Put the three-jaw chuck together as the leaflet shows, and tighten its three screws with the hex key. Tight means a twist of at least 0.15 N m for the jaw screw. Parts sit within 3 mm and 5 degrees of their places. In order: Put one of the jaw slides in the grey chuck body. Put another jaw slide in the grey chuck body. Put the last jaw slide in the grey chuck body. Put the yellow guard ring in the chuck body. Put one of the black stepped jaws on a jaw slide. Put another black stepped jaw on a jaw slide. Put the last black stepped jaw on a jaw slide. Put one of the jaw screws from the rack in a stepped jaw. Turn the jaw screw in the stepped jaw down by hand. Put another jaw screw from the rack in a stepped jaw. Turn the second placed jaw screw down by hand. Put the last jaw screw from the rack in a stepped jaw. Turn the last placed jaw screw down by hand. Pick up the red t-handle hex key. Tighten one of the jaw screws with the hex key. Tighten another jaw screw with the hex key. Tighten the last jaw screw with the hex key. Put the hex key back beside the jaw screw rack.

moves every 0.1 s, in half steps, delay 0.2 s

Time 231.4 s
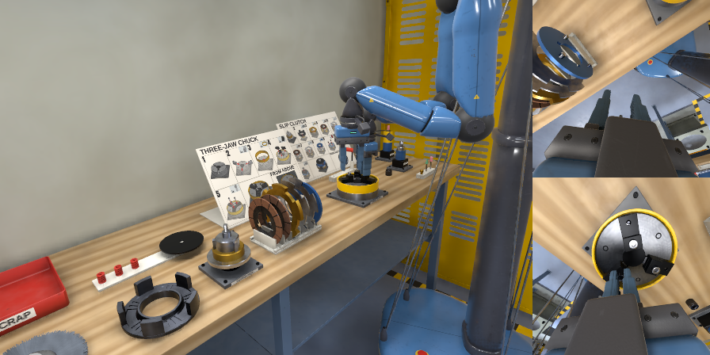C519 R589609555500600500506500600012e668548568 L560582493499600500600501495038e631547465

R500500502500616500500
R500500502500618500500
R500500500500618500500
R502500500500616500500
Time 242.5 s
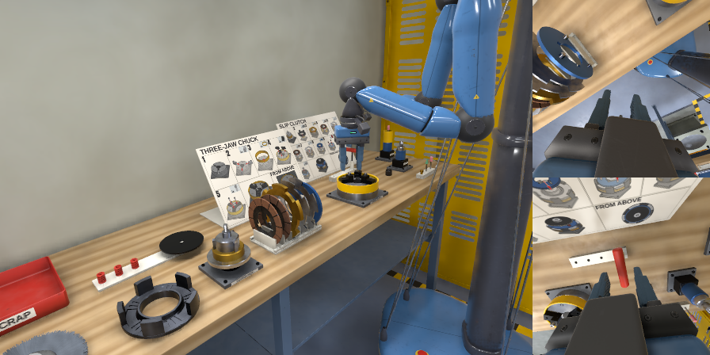C519 R596600632499600500575500566045e654547577 L560582493499600500600501495038e631547465

R499546504
R500538502
R500526500
R500512498
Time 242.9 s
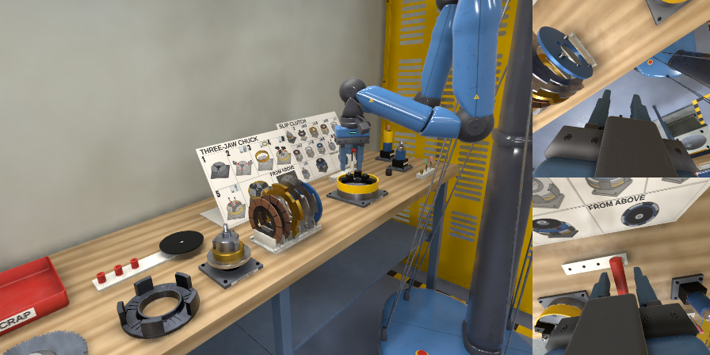C519 R595609633500600500575500566045e653546578 L560582493499600500600501495038e631547465

hold
R502500498
hold
R500500500
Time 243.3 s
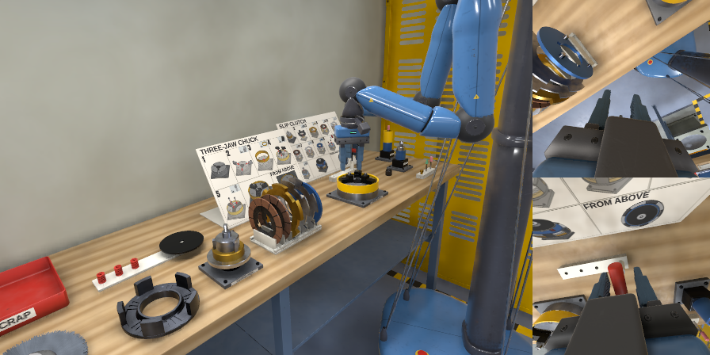C519 R595613633500600500575500566045e653546578 L560582493499600500600501495038e631547465

hold
R500500500500500500460
R500500500500500500460
R500498500500500500460
R500498500
hold
R500500500500500500470
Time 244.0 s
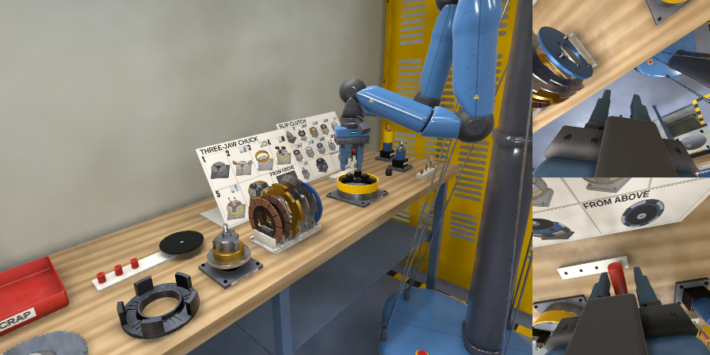C519 R595613633500600500575500566045e653546578 L560582493499600500600501495038e631547465

hold
hold
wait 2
R498476500
R494450499
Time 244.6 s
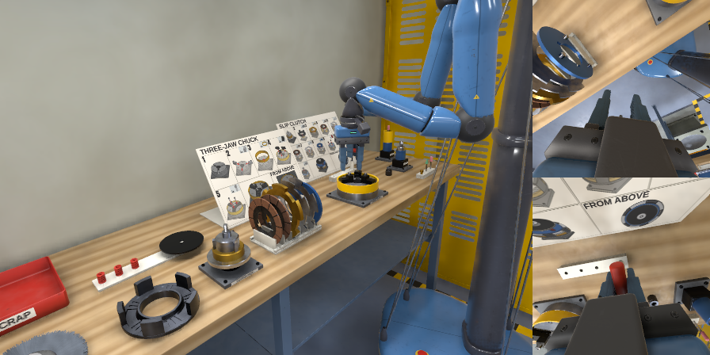C519 R595613633500600500575500566022e653546578 L560582493499600500600501495038e631547465

R494436499500500500500
R496430499500496500500
R496432488500476502500
R497438476498450502500
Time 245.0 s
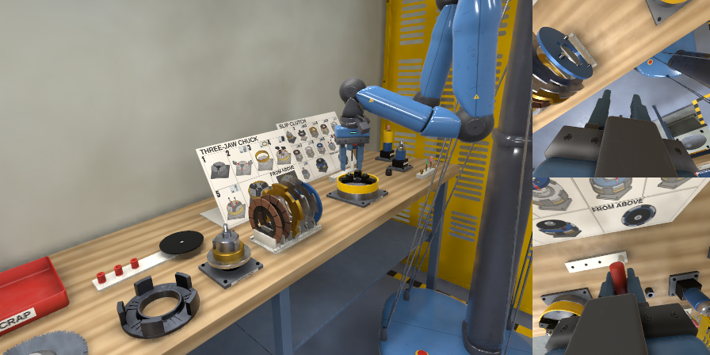C519 R595602633501600500575499566022e653546578 L560582493499600500600501495038e631547465

R497452460498422500500
R495462448500400500500
R494474440500392500500
R496482438500390500500
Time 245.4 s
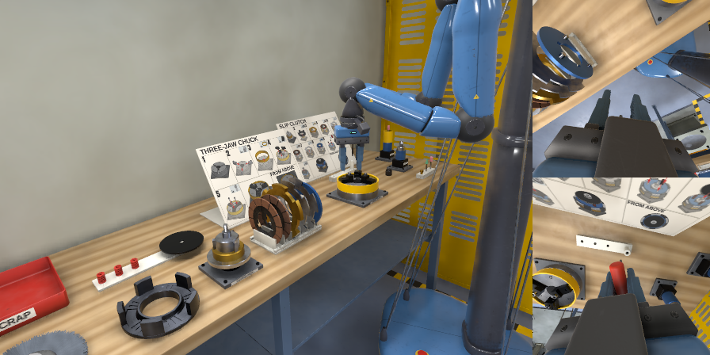C519 R594590626500600500537500593022e654547576 L560582493499600500600501495038e631547465

R496488436500388500500
R493494432500388500500
R493496430500390500500
R493494428498390498500
